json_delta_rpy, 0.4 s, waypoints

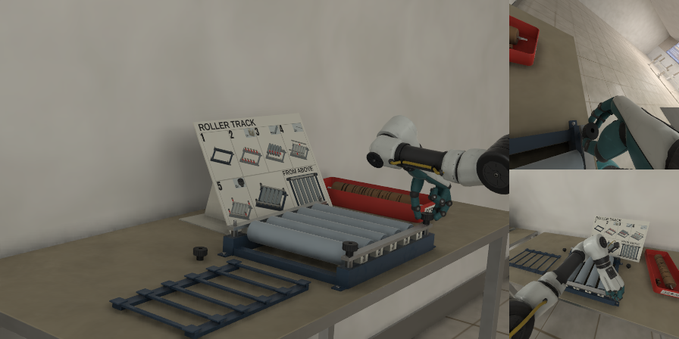R 416 -595 91, 0 0 -100, -77 -64 0, 27, tips 17 25 124, 23 68 125, 5 66 125, -10 43 56, -22 41 51. Base. Camera 90 1221 532, 39 -90 -19, -91 -40 5

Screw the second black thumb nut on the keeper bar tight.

{"arm": {"position": {"x": -0.9, "y": 0.4, "z": -0.3}, "rotation": {"roll": 0.2, "pitch": 0.2, "yaw": 0.1}, "grip": 0.51, "thumb": {"thumb_x": -1.5, "thumb_y": -10.3, "thumb_z": 0.0}, "index": {"index_x": 0.5, "index_y": 9.7, "index_z": 0.1}, "middle": {"middle_x": 0.8, "middle_y": 11.6, "middle_z": 0.0}, "ring": {"ring_x": 0.0, "ring_y": -2.1, "ring_z": 7.7}, "little": {"little_x": 0.0, "little_y": -2.0, "little_z": 5.0}}, "base": {"forward": 0.1, "left": 0.1, "turn_left": 0.0}}
